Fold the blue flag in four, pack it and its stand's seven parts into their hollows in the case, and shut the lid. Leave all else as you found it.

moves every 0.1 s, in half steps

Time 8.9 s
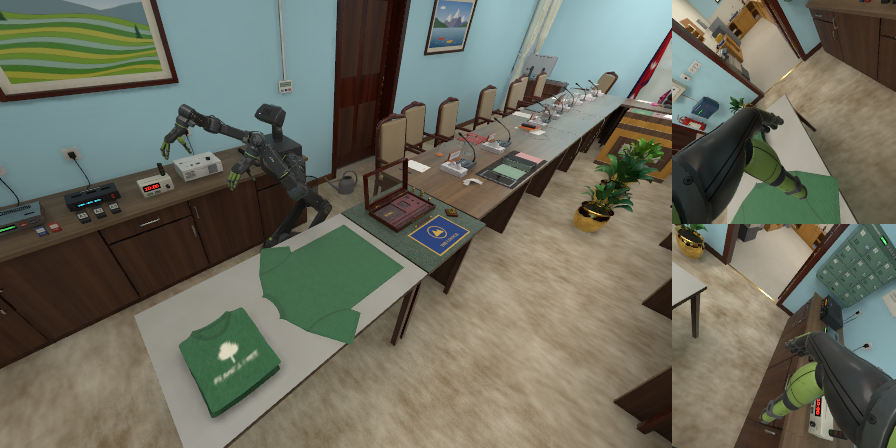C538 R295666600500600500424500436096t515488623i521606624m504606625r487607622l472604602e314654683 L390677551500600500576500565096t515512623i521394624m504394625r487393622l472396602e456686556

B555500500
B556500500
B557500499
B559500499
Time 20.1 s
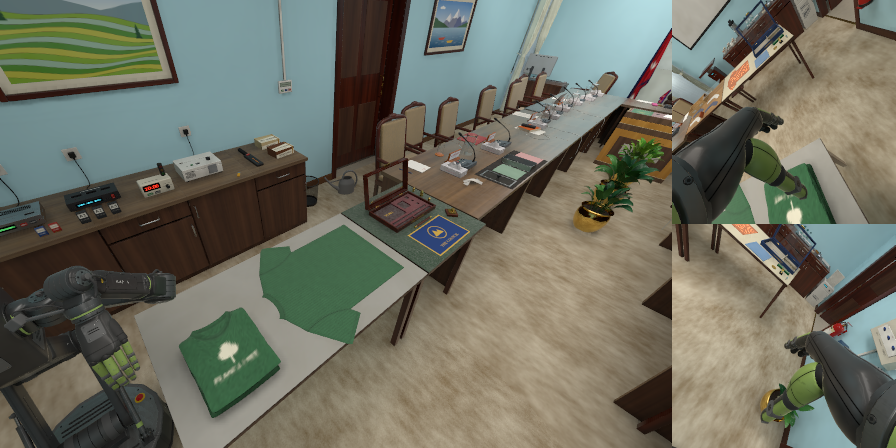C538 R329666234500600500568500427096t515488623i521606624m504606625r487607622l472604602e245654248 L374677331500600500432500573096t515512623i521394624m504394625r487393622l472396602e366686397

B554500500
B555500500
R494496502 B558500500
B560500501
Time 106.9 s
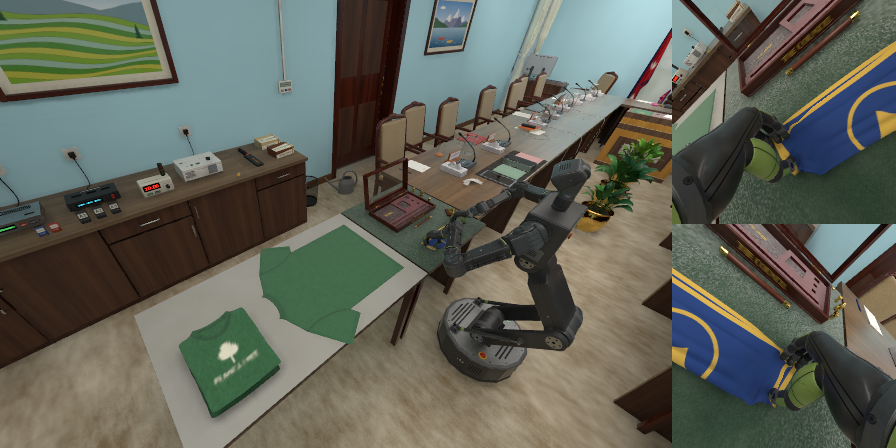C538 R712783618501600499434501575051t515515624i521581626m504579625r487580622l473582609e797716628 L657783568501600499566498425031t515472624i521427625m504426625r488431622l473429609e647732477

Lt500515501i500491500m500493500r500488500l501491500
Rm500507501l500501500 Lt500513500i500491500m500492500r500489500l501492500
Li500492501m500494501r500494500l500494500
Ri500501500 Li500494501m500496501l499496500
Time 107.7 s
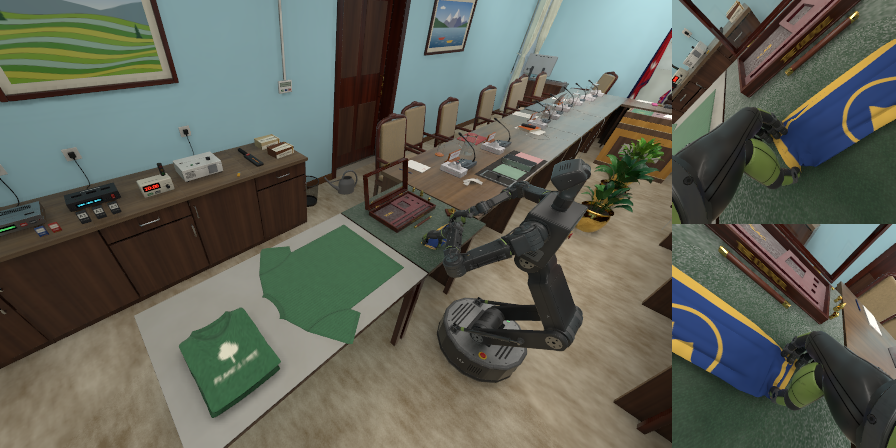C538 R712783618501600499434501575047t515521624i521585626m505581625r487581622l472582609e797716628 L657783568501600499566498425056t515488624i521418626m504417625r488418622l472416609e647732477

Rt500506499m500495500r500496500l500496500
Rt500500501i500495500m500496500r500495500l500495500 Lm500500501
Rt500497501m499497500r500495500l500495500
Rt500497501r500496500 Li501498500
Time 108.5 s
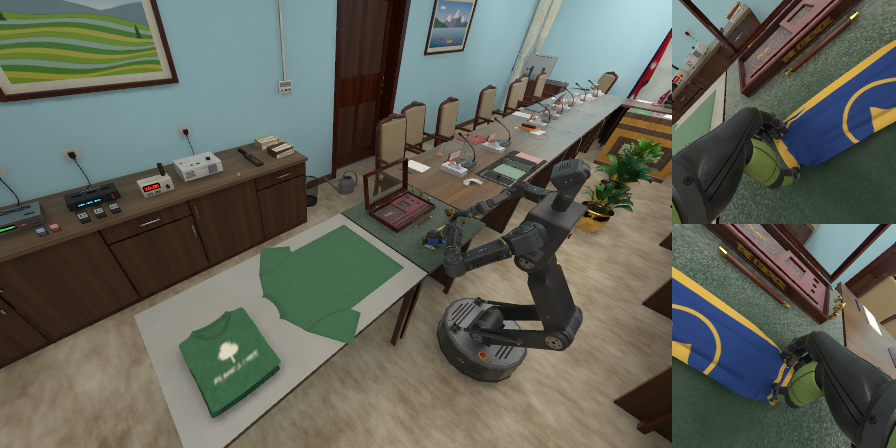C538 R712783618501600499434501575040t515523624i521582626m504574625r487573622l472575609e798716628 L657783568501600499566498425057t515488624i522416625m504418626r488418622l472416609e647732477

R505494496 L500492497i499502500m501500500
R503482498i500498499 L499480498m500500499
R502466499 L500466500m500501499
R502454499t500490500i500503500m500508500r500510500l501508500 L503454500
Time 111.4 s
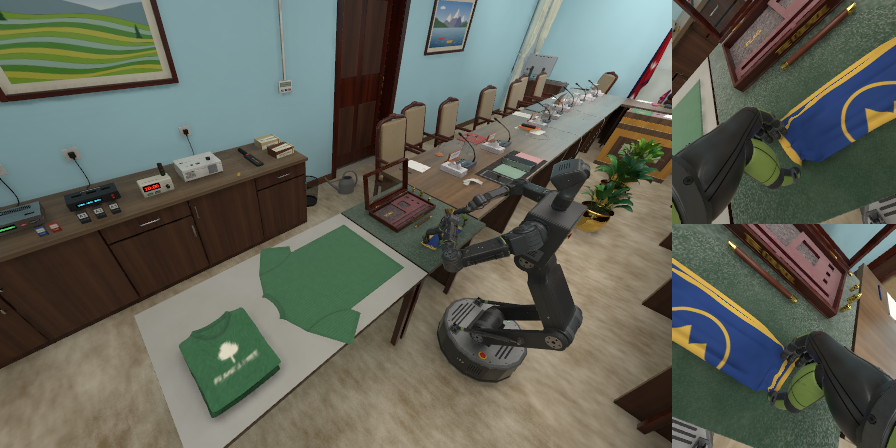C538 R713778615514598484435521573055t515512624i521582625m504582625r487582622l473585610e794712630 L658778567514598484565479427056t515488624i521418625m504418625r488418622l472416609e645729482

R502518499 L501516502
R500510500 L501510502
L502504499
hold
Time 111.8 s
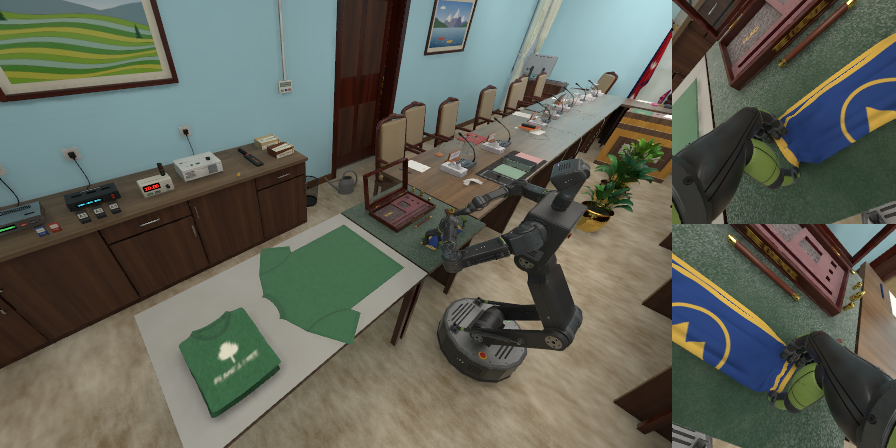C538 R713781615514598484435521573055t515512624i521582625m504582625r487582622l473585610e794713629 L658781567514598484565479427056t515488624i521418625m504418625r488418622l472416609e646730482

hold
hold
R502498503 L496498501
R502500509 L491496505
R501498512 L489496506
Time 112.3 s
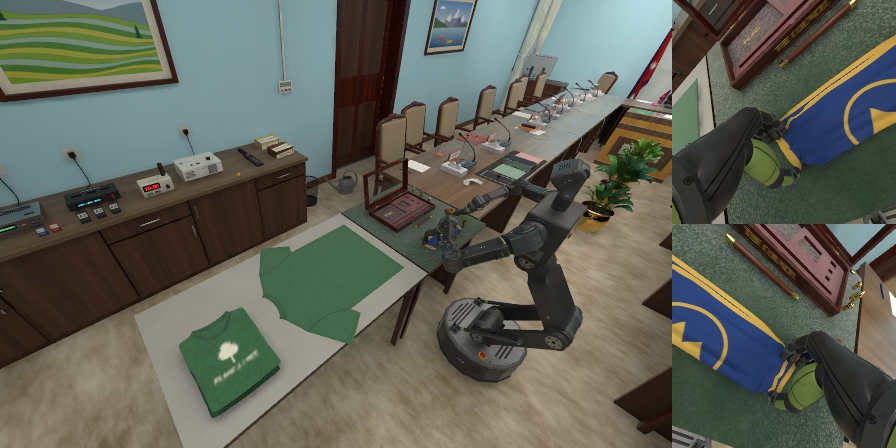C538 R713781616514598484435521573055t515512624i521582625m504582625r487582622l473585610e794713629 L657780568514598484565479427056t515488624i521418625m504418625r488418622l472416609e646730482

R501498512 L490498503
R501498512 L490498503
R501496512 L490498503
R501496512 L491498505
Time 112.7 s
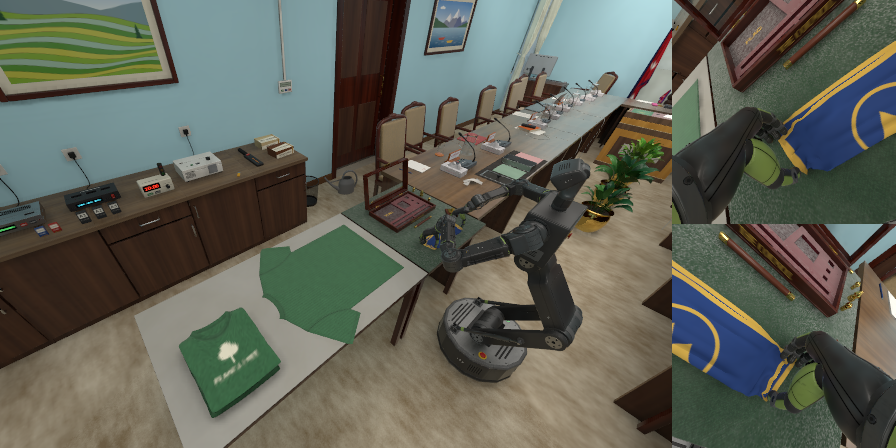C538 R713780619514598484435521573055t515512624i521582625m504582625r487582622l473585610e795713629 L654781569514598484565479427056t515488624i521418625m504418625r488418622l472416609e645730483

R501498512 L491498505
hold
hold
R502498499
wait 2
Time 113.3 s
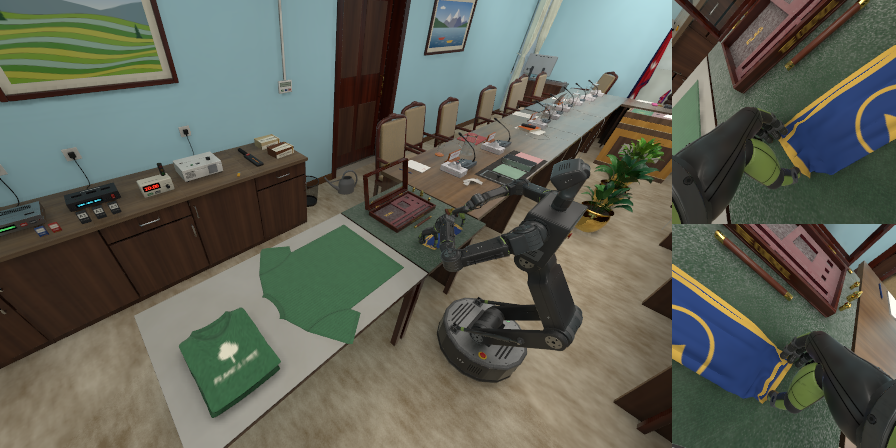C538 R713781620514598484435521573055t515512624i521582625m504582625r487582622l473585610e796712629 L653781569514598484565479427056t515488624i521418625m504418625r488418622l472416609e645730483

R502494499 L502494499
R502488499 L502488499
R502478499 L500478500
R502470499 L502470499501500502500
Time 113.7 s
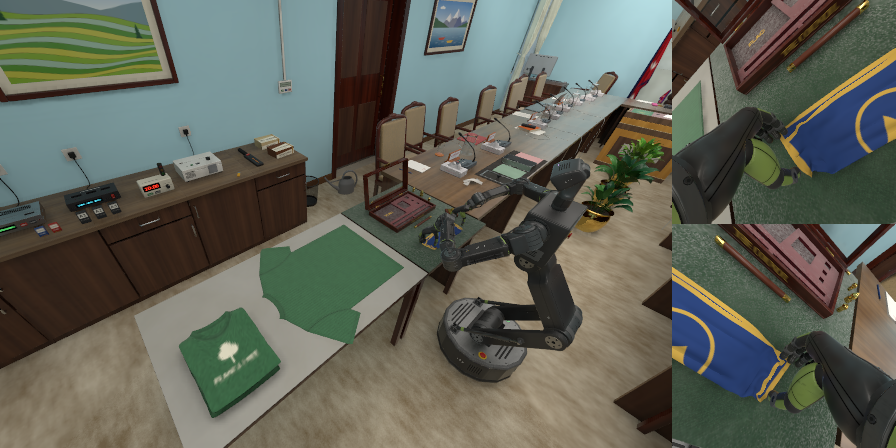C538 R713777620514598485435521573055t515512624i521582625m504582625r487582622l473585610e796711630 L653777569514598484565479427056t515488624i521418625m504418625r488418622l472416609e645729483

R499462496504500502500 L504464499505500504500e490484500
R498460491508500507500 L510460500508500507500
R497460487511500511500 L516456501510500510500
R496460485514500512500 L520456503514500512500
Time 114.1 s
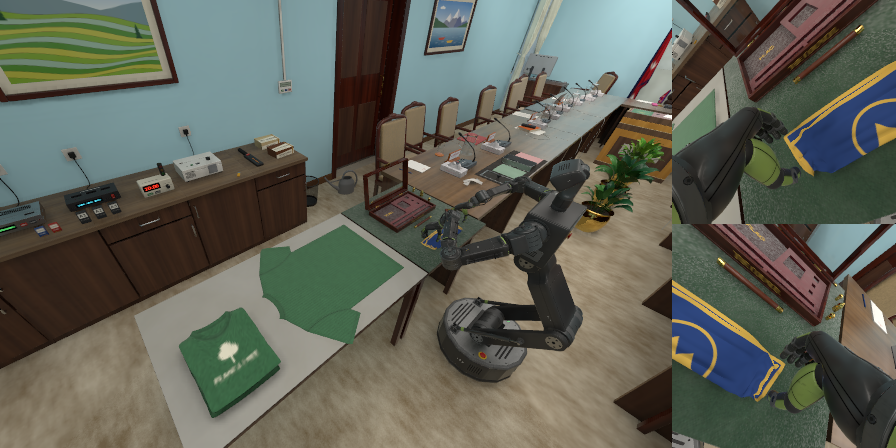C538 R712769618508599491434512575055t515512624i521582625m504582625r487582622l473585610e797709630 L655769570508599491566488426056t515488624i521418625m504418625r488418622l472416609e643726483

R496464485514500512500 L520464503514500512500
R495470486511498511500 L518472501511500511500
R495480491509498508500 L513480500509500508500
R498488494506500505500 L510488500506500505500
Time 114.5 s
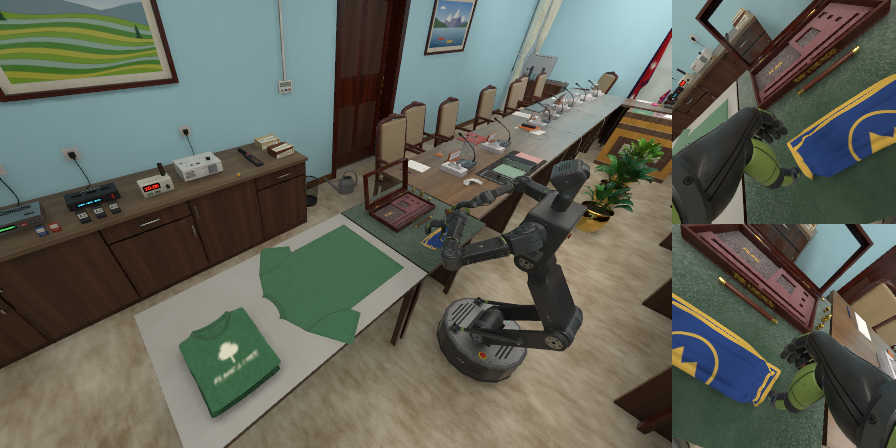C538 R711764617501600499433501575055t515512624i521582625m504582625r487582622l473585610e797708631 L658764571501600500566499425056t515488624i521418625m504418625r488418622l472416609e643726482

hold
hold
hold
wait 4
R503498498 L503496500500504500500t500495500i500505500m500505500r500505500l500504500
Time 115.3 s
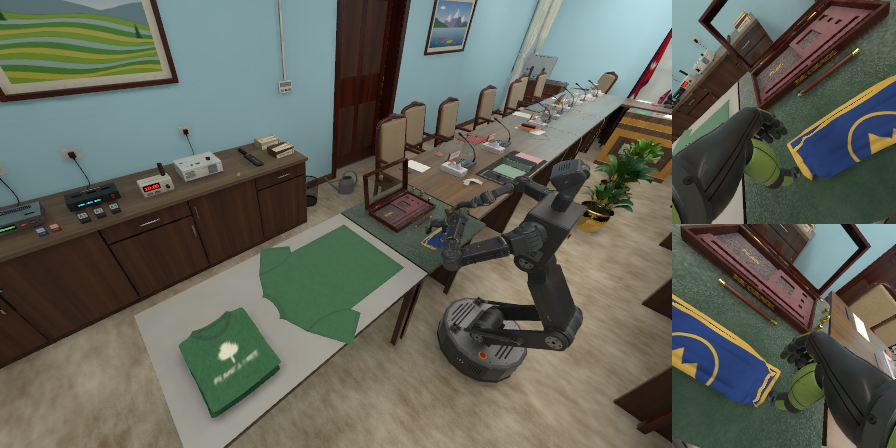C538 R711764617500600500434500575055t515512624i521582625m504582625r487582622l473585610e797708631 L658764571500600500566500425056t515488624i521418625m504418625r488418622l472416609e643726482

R504498499 L507496502500510500500
R507496502 L510498507500516500500t500498500i500501500m499500500l500504500
R509492505 L514498512500522500500t500491500i500504500m500502500
R512490506 L519498515501528502500t499500500i501500500m500501500
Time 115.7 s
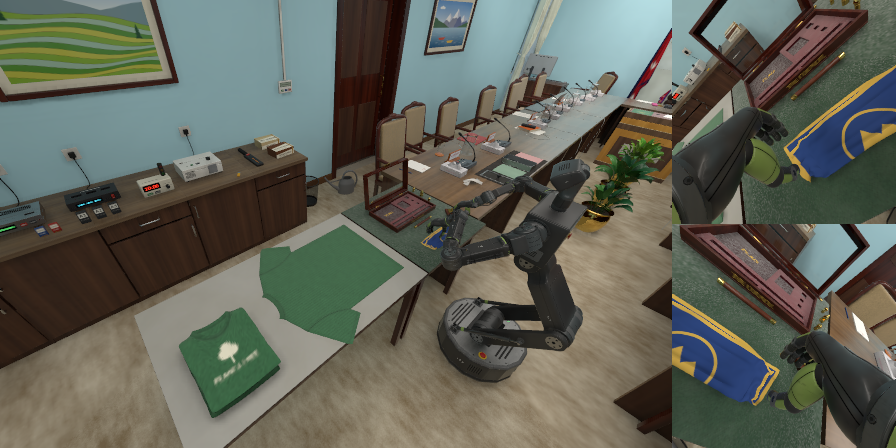C538 R712763617500600500434500575055t515512624i521582625m504582625r487582622l473585610e798708631 L660763572500600500557500418046t515483624i521422625m504421625r488423622l472421609e643726482

R515492506 L522498516501532502500t500492499i500505499m500504499
R516492508 L523498517502534499500t500502500i500499500m500501500
R516492508 L522498519502534499500i500499500
R516492508 L522500519500534500500
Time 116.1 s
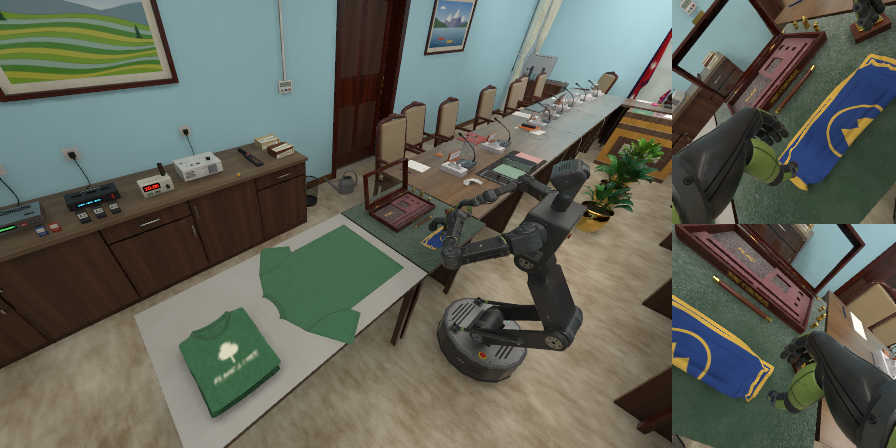C538 R715762619500600500434500575055t515512624i521582625m504582625r487582622l473585610e802706631 L665763576500600501535500406042t515481624i521424625m504424625r488423622l472421609e643725483

R516490508 L523502517500534500500
R517490509 L523502517503534500500t500501500e497490510
R518490507 L521500517503534500500
R516488508 L521500514500534500500
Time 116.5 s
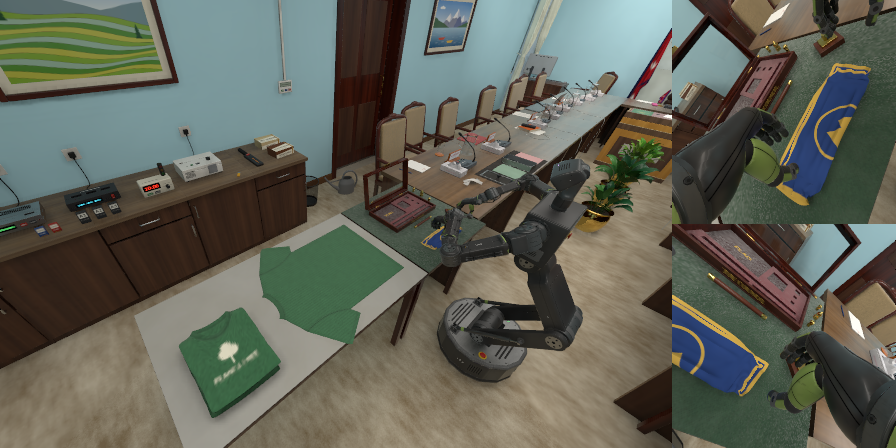C538 R718760621500600500434500575055t515512624i521582625m504582625r487582622l473585610e807705631 L670764581500600501509501400044t515483624i521423625m504424625r488423622l472421609e642723485

R516488508 L524502515500534500500
R517488509 L522502516502534499500
R519488511 L522504516502534499500
R520490510 L519504515500534500500
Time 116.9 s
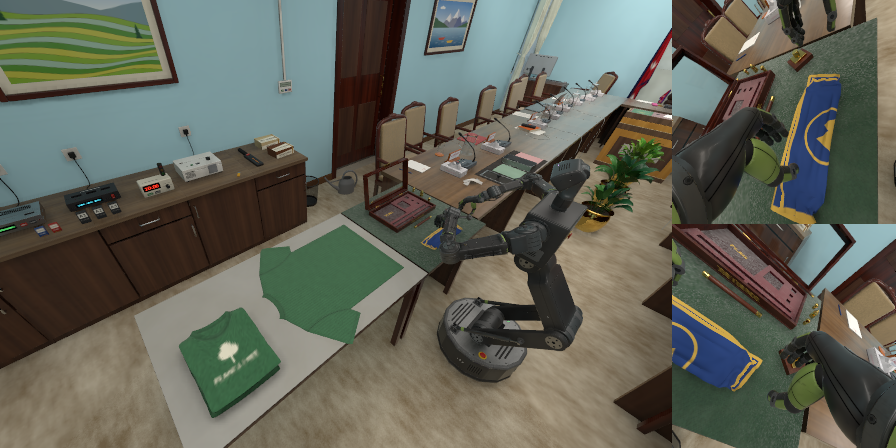C538 R722758623500600500434500575055t515512624i521582625m504582625r487582622l473585610e811703630 L674765584501600501483501401044t515483624i521423625m504424625r488423622l472421609e642723489

R519490508 L519504515500534500500
R520488510 L519506515500534500500
R520488510 L519508515502534499500
R521488511 L521506514503534500500
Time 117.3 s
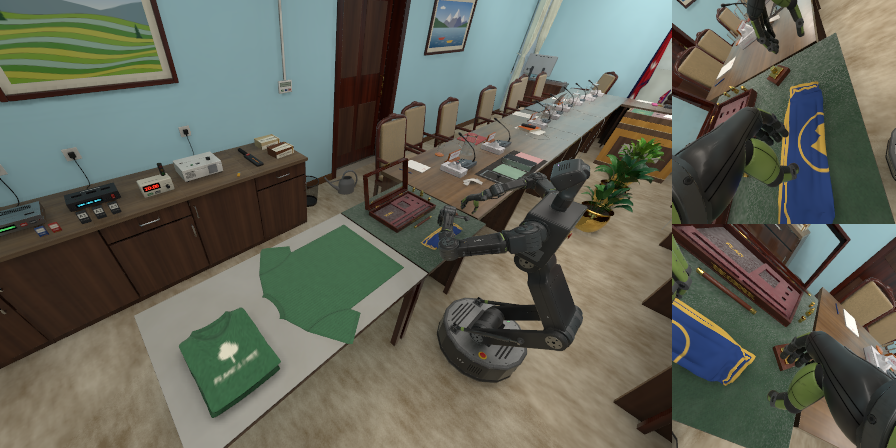C538 R726756626500600500434500575055t515512624i521582625m504582625r487582622l473585610e817702629 L679767588501600501458501409044t515483624i521423625m504424625r488423622l472421609e643723495

R521486511 L520508513501534502500
R524484515 L519516511500534500500
R524486515 L517522512500534500500
R521488511 L515530509500530500500
